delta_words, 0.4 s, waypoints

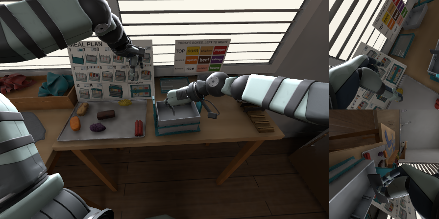R 28 377 389, -18 83 53, -98 -9 -19, 0, tips 12 32 104, 20 42 106, 4 44 105, -8 36 47. L -106 283 479, -1 100 -1, -26 -1 -97, 56, tips 12 8 104, 12 -86 105, 5 -37 62, -8 -34 55. Base. Head 21 46. Camera 514, 0 72 69, 100 0 0

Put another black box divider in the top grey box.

R left 1 down 8 near 2 tipnear 1 cw 2 tipleft 3t502510496i498493498m500495497r500500500 L right 0 close 1t500500500i500500500m500500500r500500500 B500500500 E500500
